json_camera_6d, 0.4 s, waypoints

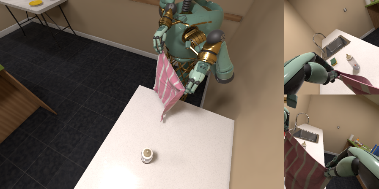R 91 -214 644, 11 89 44, -77 36 -53, 0, tips 12 35 106, 19 41 105, 3 41 107. L 174 -18 509, -21 66 72, 30 -66 69, 0, tips 16 -44 101, 14 -51 107, 4 -38 102. Camera 714, 0 -57 -82
{"right": {"position": [0.091, -0.214, 0.644], "rotation": [0.634, 0.283, -0.719, -0.766, 0.357, -0.535], "gripper": 0.000, "thumb": [0.012, 0.035, 0.106], "index": [0.019, 0.041, 0.105], "middle": [0.003, 0.041, 0.107]}, "left": {"position": [0.174, -0.018, 0.509], "rotation": [-0.931, -0.361, 0.062, 0.302, -0.660, 0.688], "gripper": 0.000, "thumb": [0.016, -0.044, 0.101], "index": [0.014, -0.051, 0.107], "middle": [0.004, -0.038, 0.102]}}

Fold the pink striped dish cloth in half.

{"right": {"position": [0.091, -0.214, 0.644], "rotation": [0.635, 0.283, -0.719, -0.766, 0.358, -0.535], "gripper": 0.000, "thumb": [0.015, 0.061, 0.095], "index": [0.015, 0.025, 0.098], "middle": [0.004, 0.031, 0.101]}, "left": {"position": [0.174, -0.018, 0.509], "rotation": [-0.931, -0.361, 0.063, 0.302, -0.660, 0.688], "gripper": 0.000, "thumb": [0.015, -0.054, 0.096], "index": [0.016, -0.031, 0.099], "middle": [0.004, -0.038, 0.102]}}
